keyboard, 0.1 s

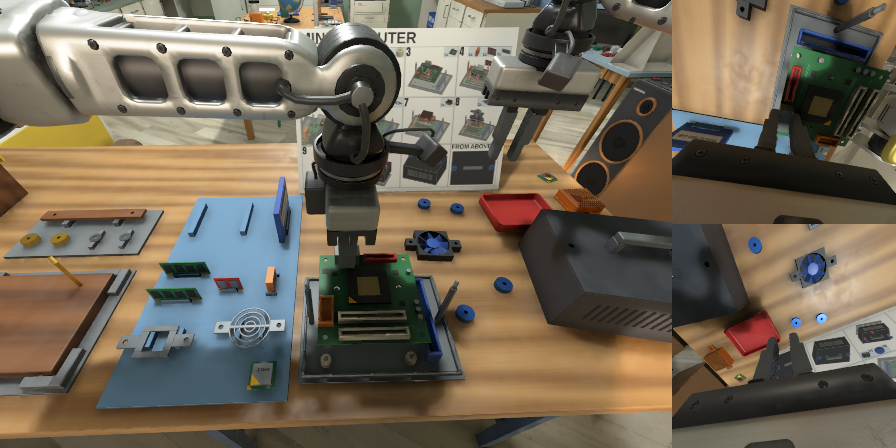R 256 224 386, 0 100 0, -98 0 17, 17. L 13 282 236, 0 100 0, 2 0 -100, 16. Base. Head -6 45. Camera 371, 0 70 71, 100 0 0

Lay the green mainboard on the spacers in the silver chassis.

L> f3 x16
